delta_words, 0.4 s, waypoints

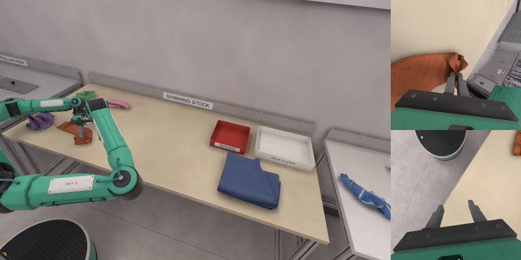R -381 703 741, 0 100 1, -41 -1 91, 61. L -641 862 966, 19 72 -67, 19 -69 -69, 7. Base. Camera 901, 4 62 78, 100 -7 0

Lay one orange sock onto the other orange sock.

R right 0 L left 2 down 7 away 8 tipnear 4 tipright 2 open 1 B500500500
